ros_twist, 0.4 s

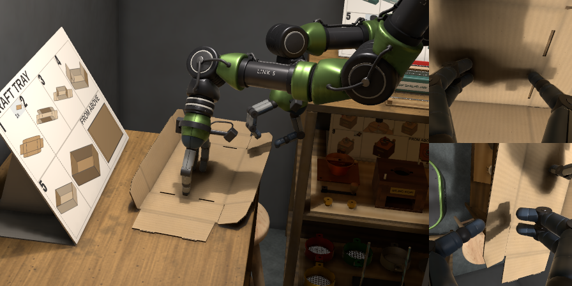R 392 -19 860, 39 31 -87, 88 15 45, 40, tips 0 -29 129, 12 28 131, -12 28 131. L 540 125 839, 3 -2 -100, 13 99 -1, 80, tips 0 49 145, 12 -48 147, -12 -47 147. Camera 404 1418 1642, 6 -87 -48, -99 -10 6

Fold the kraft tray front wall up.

right_twist: {linear: {x: 0.035, y: 0.015, z: -0.061}, angular: {x: 0.00, y: 0.00, z: -0.09}}
right_gripper: {position: 0.039}
right_thumb: {thumb_x: 0.000, thumb_y: 0.000, thumb_z: 0.000}
right_index: {index_x: 0.000, index_y: 0.000, index_z: 0.000}
right_middle: {middle_x: 0.000, middle_y: 0.000, middle_z: 0.000}
left_twist: {linear: {x: 0.000, y: 0.000, z: 0.000}, angular: {x: 0.00, y: 0.00, z: 0.00}}
left_gripper: {position: 0.080}
left_thumb: {thumb_x: 0.000, thumb_y: 0.000, thumb_z: 0.000}
left_index: {index_x: 0.000, index_y: 0.000, index_z: 0.000}
left_middle: {middle_x: 0.000, middle_y: 0.000, middle_z: 0.000}
